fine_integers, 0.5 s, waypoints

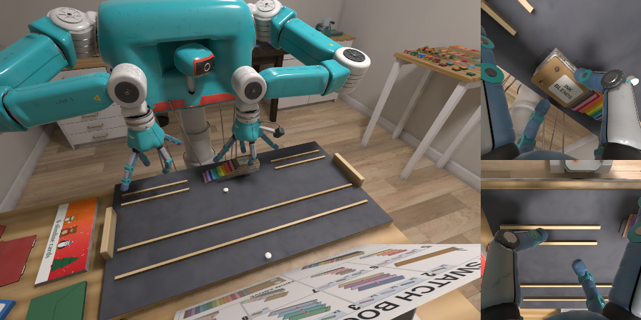R 345 -143 104, 0 0 -100, 71 71 0, 45, tips 0 -29 123, 96 0 108, 0 29 123, -96 0 108. L 344 107 72, 0 0 -100, 100 0 0, 44, tips 0 29 123, 93 0 112, 0 -28 123, -93 0 112. Base. Camera 825 -70 495, -72 23 -65, 31 95 -1
34541,-14324,10403,11982,29033,19,4542,0,-2949,12292,9625,0,10840,0,2933,12344,-9605,0,10818,34441,10684,7151,22178,22242,-30,4400,0,2909,12322,9283,0,11152,0,-2831,12283,-9252,0,11184,0,0,0

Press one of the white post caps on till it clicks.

34535,-14321,10405,11982,29032,19,4573,0,-2957,12290,9597,0,10884,0,3004,12262,-9613,0,10810,34422,10699,9682,22154,22252,-37,4441,0,2916,12275,9583,0,10827,0,-2873,12293,-9408,0,11016,-7,0,0
